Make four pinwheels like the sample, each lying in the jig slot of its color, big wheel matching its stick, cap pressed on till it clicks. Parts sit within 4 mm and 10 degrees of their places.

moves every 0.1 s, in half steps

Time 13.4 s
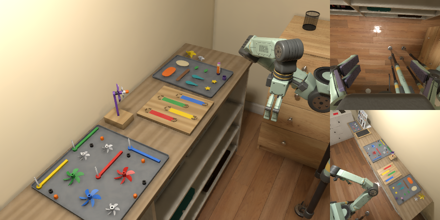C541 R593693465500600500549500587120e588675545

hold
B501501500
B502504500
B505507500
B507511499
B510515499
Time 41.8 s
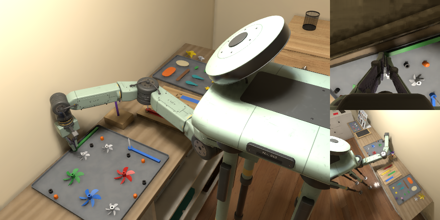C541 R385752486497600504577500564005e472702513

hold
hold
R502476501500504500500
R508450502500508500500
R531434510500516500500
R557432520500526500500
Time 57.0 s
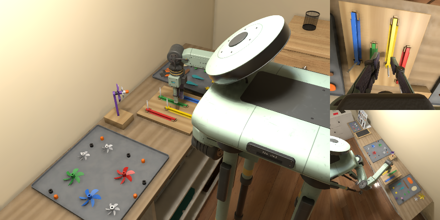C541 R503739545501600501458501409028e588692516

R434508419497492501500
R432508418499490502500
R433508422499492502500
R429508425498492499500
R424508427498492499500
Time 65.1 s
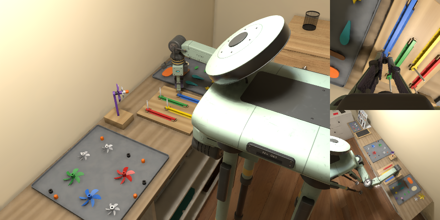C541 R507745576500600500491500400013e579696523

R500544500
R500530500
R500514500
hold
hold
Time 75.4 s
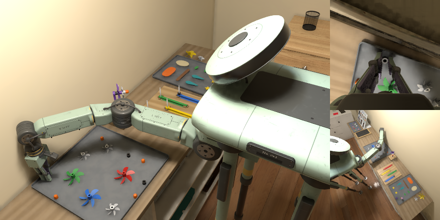C541 R364757449500600500520500598014e449703479

hold
hold
R511482510500502500500
R528464520500506500500
R554460541500510500500
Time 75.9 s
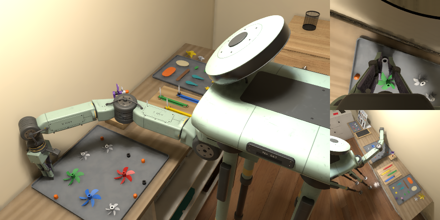C541 R368752452499600500523500597014e451701484

R576472555500512500500
R585480564498512499500
R588482563499512497500
R591486565499512497500
R590488566499512497500
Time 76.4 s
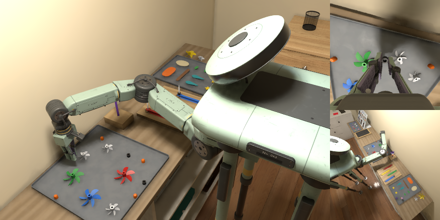C541 R392747469498600500533500594014e470696510

R589488566499512497500
R589488566499512497500
R589488564499512497500
R590488566499512497500
R589488566499512497500
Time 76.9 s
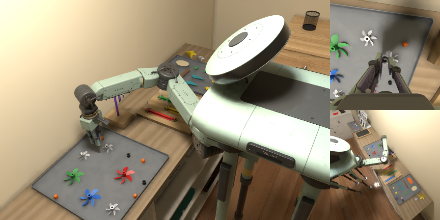C541 R416744487499600500544501590014e494694527

R590488566499514497500
R589488564501512498500
R589488566501512498500
R585488568499512497500
R586488571499512497500
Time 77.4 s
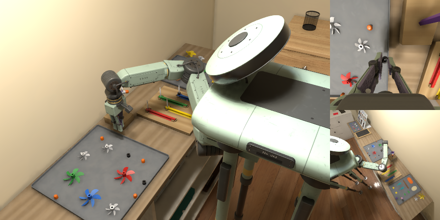C541 R440741504499600500554501584014e521694535

R583488574499512497500
R578488578501512498500
R574488583501514498500e588498495
R569488588501514498500e587472483
R564486590501512498500e576470480
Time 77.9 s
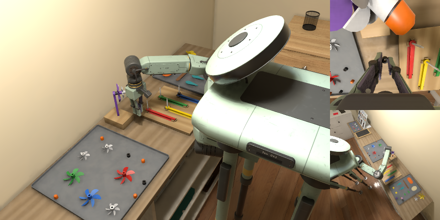C541 R460737526500600500564500577014e547692534

R559486591500512500500e560488484
R553488595500512500500
R551488599500512500500
R547488602501512498500
R543490602503512499500
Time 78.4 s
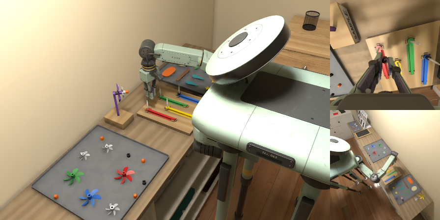C541 R474734553500600499572501570014e559692531

R542492599503512499500
R540496594503512499500
R533506577503510499500
R523512555502506501500
R509510528502504501500
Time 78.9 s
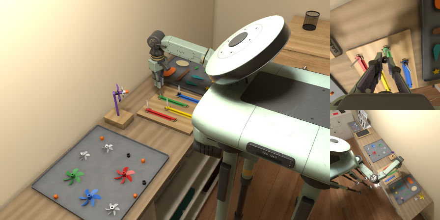C541 R483734573499600500577501563014e561694531

R502504510501502498500
hold
hold
R499512497
R498526499
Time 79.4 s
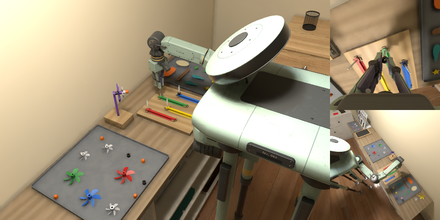C541 R483736573500600500578500563014e560694532

R498536499
R500542500
R500548500
R498552499
R500542500
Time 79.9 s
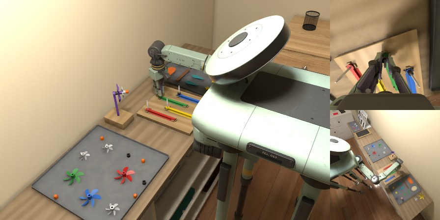C541 R482748573500600500578500563014e562700532

R500528500
R500514500
hold
hold
R500500500500500500514
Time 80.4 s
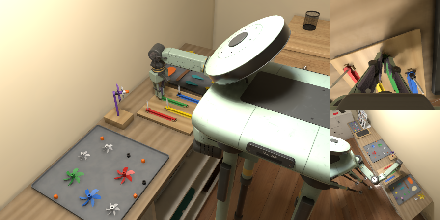C541 R482751573500600500578500563014e562702533

hold
hold
hold
hold
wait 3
R502476501
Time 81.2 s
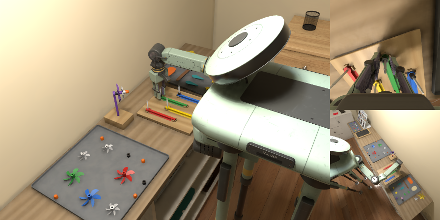C541 R482751573500600500578500563028e562702533

R500450500
R498424495
R495414487
R485434457
R472462423
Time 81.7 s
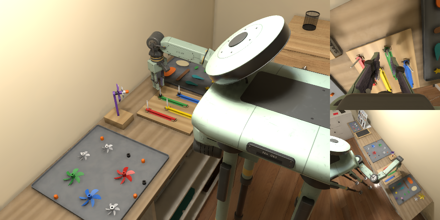C541 R481733569500600500578500563028e561693531

R466490407
R466502402
R464512402
R465516404e491490500
R464518402
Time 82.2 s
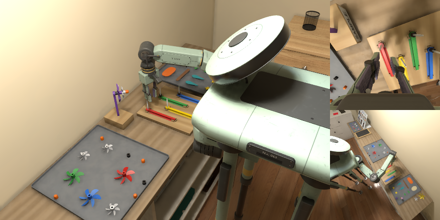C541 R472734543500600501578499563028e559690531

R466518402
R465518404
R465518404
R466518402
R464518402
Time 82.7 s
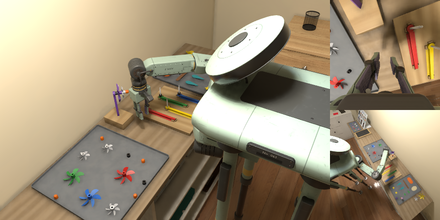C541 R462739517500600501578499563028e550688532

R466518407
R467518405
R466518402
R466520407e431482497
R466524407e423490495
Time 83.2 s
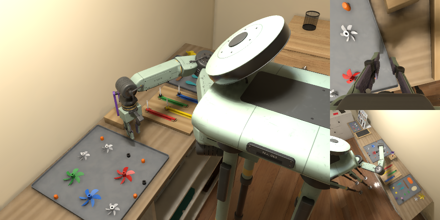C541 R453744491500600501578499563028e533684533

R468524412e417522503
R475526431e428534504
R484526453
R491516476
hold
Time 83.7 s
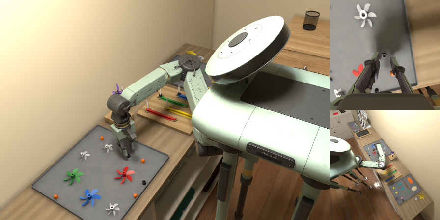C541 R447750475500600500578499563028e517688533

R500500500
hold
R500502500
R500516500
R500530500
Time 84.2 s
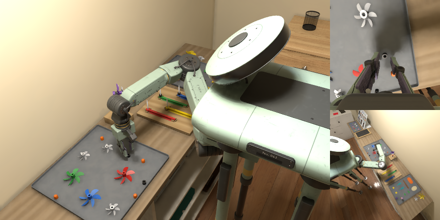C541 R447751475500600500578500563028e517688533

R500534500
R500530500
R500516500
hold
hold
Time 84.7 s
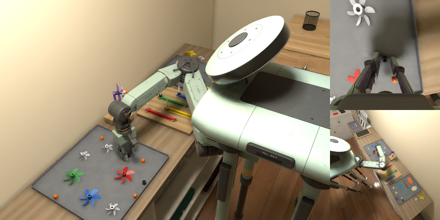C541 R447757475500600500578500563028e516691533

R499500502500500500472
hold
hold
hold
hold
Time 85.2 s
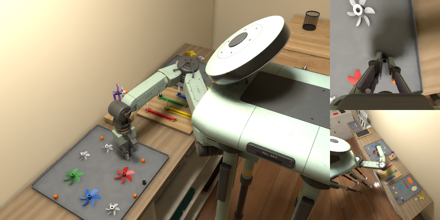C541 R447757475500600500578500563014e516691533

hold
hold
hold
hold
hold
R504480511
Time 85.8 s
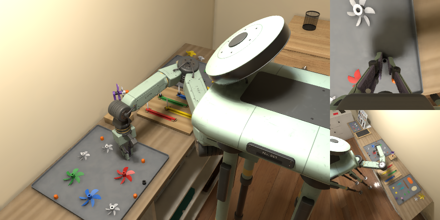C541 R447757475500600500578500563013e516691533

R509462528
R518456557
R521458583
R524464595500500500500
R525468598
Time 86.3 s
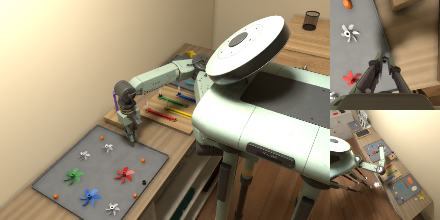C541 R453746495500600499578501563013e532690535

R527472599
R527474599
R526474600
R526472600
R527474599
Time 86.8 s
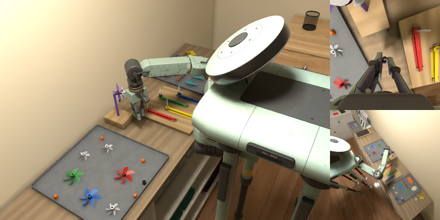C541 R460738522500600499578501563013e547692534

R526476600
R524480600
R524482595e518494495
R521494578e515480492
R514502555e511472490
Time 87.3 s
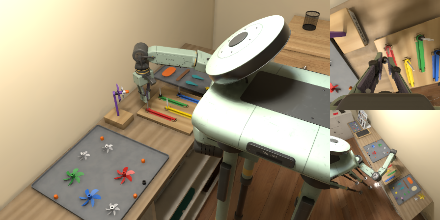C541 R466734545500600499578500563013e554691533

R506504529e508480493
R502502510
hold
hold
R498512499
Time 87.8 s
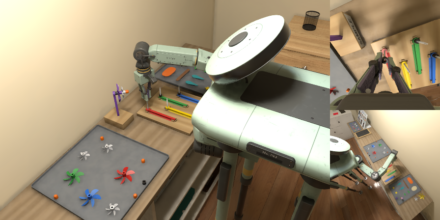C541 R467735548500600500578500563013e554689532

R497526501
R497538501
R498540499
R501548498
R502552501
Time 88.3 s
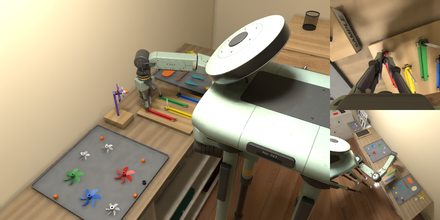C541 R466746548500600500578500563013e555694533

R500544500
R500528500
R500514500
R500504500
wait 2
R500500500500500500514
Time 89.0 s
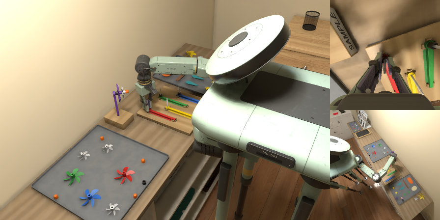C541 R466751548500600500578500563013e556697534

hold
hold
hold
hold
hold
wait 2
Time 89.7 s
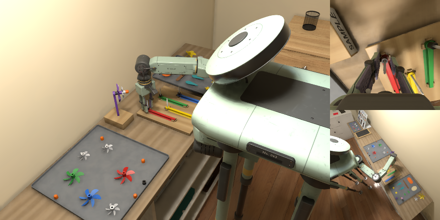C541 R466751548500600500578500563028e556697534

R500474500
R500444500500502500500
R498418495500504500500
R496408485500504500500
R487428452500504500500
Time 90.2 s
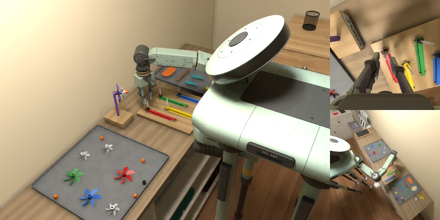C541 R466736546500600500579500561028e554689532

R479456417500504500500
R472486399500504500500
R469506397498504499500
R465512395498504499500e461480499
R463514399498504499500e454478499
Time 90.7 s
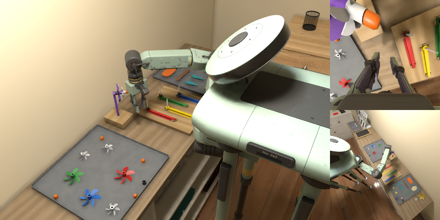C541 R459731521500600501581500558028e548683531

R460514397498504499500
R459514399499504502500e433502506
R455512397499504502500e422516510
R454512399497504501500
R454512404498504499500
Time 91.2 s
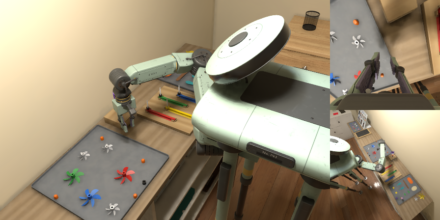C541 R447735493500600500583500555028e528682532

R454512404500504500500e404514493
R453512401499504502500e399520488
R452514400497504501500
R452512400499504502500
R453512401499504502500e398518463
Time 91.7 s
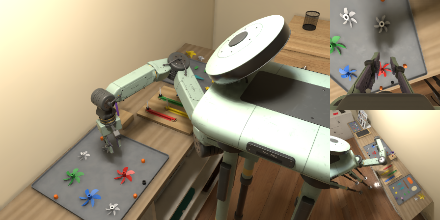C541 R434738466500600500586500552028e502682526

R455512402499504502500e400526460
R453514401500504500500
R453514403500504500500
R453514403499504502500
R453518403499504502500
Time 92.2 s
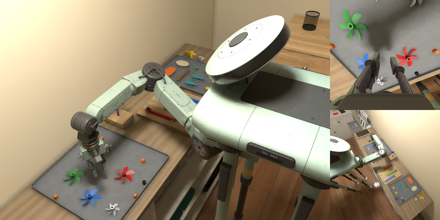C541 R422742440501600501588499548028e476684511

R456520409499504502500
R467522429
R476522451
R487514476
R494506493499502502500
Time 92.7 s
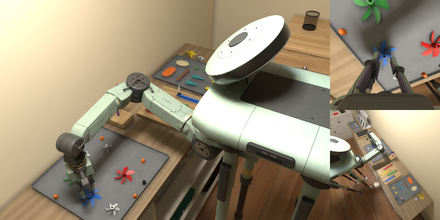C541 R414747423501600501588499547028e463686498

R500500500
hold
hold
hold
R500516500
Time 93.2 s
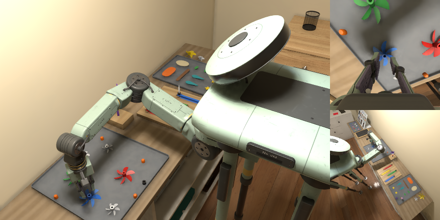C541 R414748423500600500589500546028e463686498

R501532498
R501538498
R500530500
R500516500
hold
